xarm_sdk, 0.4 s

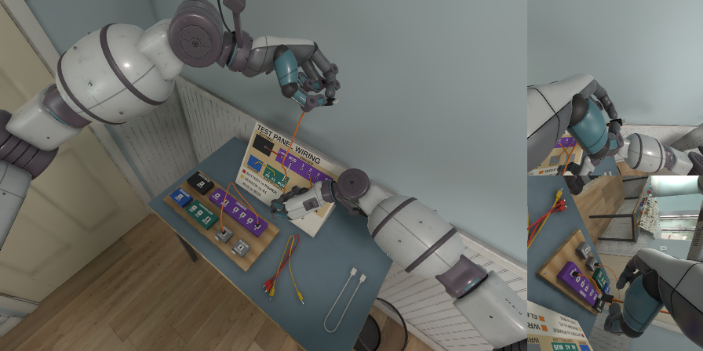R 666 -124 227, 55 58 -61, -77 64 -8, 18, tips 24 31 133, 25 85 135, 9 54 93. L 634 -180 637, -39 -75 -54, -88 47 -1, 1, tips 25 -42 134, 28 -70 136, 9 -56 78. Base. Camera 233 -125 910, 60 9 -80, 18 -98 3
right.set_servo_cartesian([666.2, -124.2, 227.1, -172.1, 52.2, -123.5])
right.set_gripper_position(129)
right.move_thumb(23.9, 31.2, 133.1)
right.move_index(25.3, 85.0, 135.3)
right.move_middle(8.6, 54.3, 92.9)
left.set_servo_cartesian([634.0, -179.7, 637.4, -178.7, -57.6, -119.1])
left.set_gripper_position(5)
left.move_thumb(24.6, -42.1, 134.1)
left.move_index(28.1, -70.0, 136.4)
left.move_middle(8.8, -56.4, 78.3)
base.move(0.0, 0.0, 0.0)

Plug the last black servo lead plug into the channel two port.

right.set_servo_cartesian([672.1, -118.1, 227.6, -171.9, 52.1, -124.2])
right.set_gripper_position(130)
right.move_thumb(24.0, 31.0, 133.1)
right.move_index(25.0, 84.6, 135.2)
right.move_middle(8.6, 53.8, 92.4)
left.set_servo_cartesian([634.0, -179.7, 637.5, -178.6, -57.6, -119.1])
left.set_gripper_position(0)
left.move_thumb(26.2, -52.4, 129.3)
left.move_index(29.0, -61.2, 131.4)
left.move_middle(8.8, -56.4, 78.4)
